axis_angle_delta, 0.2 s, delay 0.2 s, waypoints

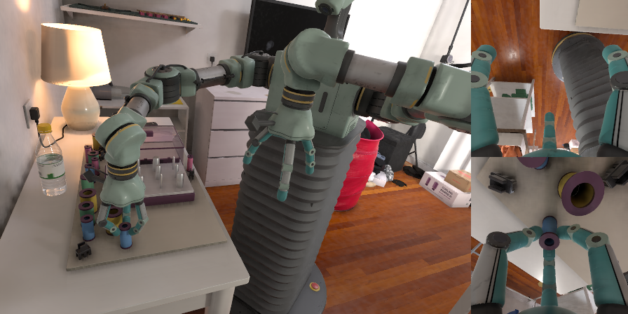R 631 -181 69, 0 0 -100, -98 21 0, 22, tips 0 -19 146, 17 10 146, -16 9 146. L 443 94 268, 0 0 -100, 0 -100 0, 142, tips 0 82 147, 71 -41 147, -71 -41 147. Base. Camera 950 280 553, -77 -46 -45, -56 81 14

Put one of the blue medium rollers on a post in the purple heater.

right position: -0.4 -0.4 4.1; rotation: -0.13 0.11 -0.99 0.2; gripper: 0.7; thumb: 0.0 1.3 -0.6; index: -1.6 -1.0 -0.9; middle: 1.5 -0.8 -0.8
left position: 0.0 -0.1 0.0; rotation: -0.12 -0.99 -0.01 0.1
base: 0.0 0.0 0.0
